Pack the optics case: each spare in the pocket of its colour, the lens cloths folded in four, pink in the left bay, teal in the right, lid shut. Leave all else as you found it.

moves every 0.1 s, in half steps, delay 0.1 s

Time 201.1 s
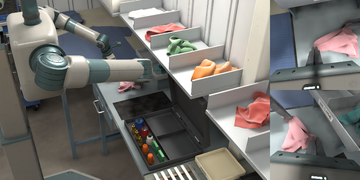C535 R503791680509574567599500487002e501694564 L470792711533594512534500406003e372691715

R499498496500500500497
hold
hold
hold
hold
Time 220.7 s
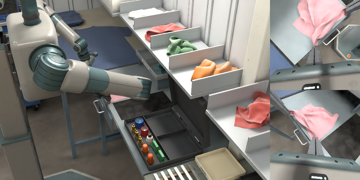C535 R457792643524582553591500458002e500710553 L433795689525597493475500403002e355675717

R500470498 L508460501499504496500
R502460498 L514448503
R504452499e515470507 L517440505499504494500
R508446501e519462509 L519434506499506494500
R510440502 L523430506497506493500
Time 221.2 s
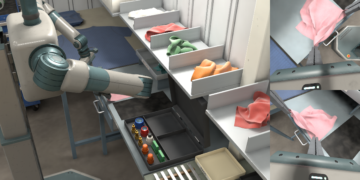C535 R457786643524582553591500458002e502706554 L435787690527596492473500404002e353669717

R514434503 L527426509497508493500
R517428505 L531424510497508493500
R519424506e526446505 L533424510497508493500
R521422508 L533422510497506493500
R521422506 L535422510497506493500
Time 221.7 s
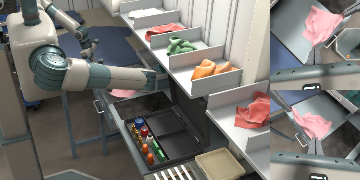C535 R460773644524582553591501458002e507697555 L440773692531595489468500405002e351662717

R521422506 L534422512499506494500
R521422506e522444504 L533424508497508493500
R519424506e520444504 L531424508497508493500
R517424505e520442504 L527424507497506493500
R516424503e518444501 L523424506499506494500
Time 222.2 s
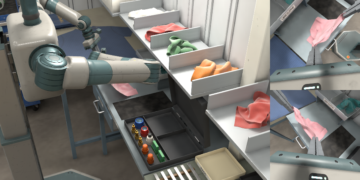C535 R465759646524582553591500458002e511687555 L447759695534593486464499407002e349657717

R514426503 L520424504
R514426501 L516426503499504496500
R514428503 L514426503499504496500
R512428502 L510428502497504495500
R512428502e512446500 L512426500499506496500
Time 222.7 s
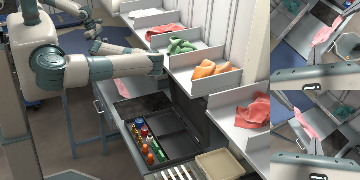C535 R468745647524582553591500458002e514677555 L450745696536592485461500408002e346652716

R512428502 L510428502
R512430502 L512428500499504496500
R510438500 L510438500
R508450499 L508450499498504498500
R504468499 L504468499
